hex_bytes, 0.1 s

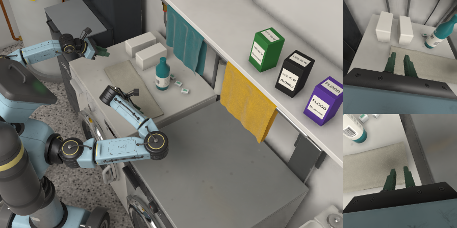R -103 1360 1143, 54 79 28, 47 0 -88, 22. L -282 1278 1449, 74 56 38, 45 0 -89, 23. Camera 1422, 3 77 64, 100 -3 0

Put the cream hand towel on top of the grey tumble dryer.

800801800800800800CD97267EE86A80E794815CAE
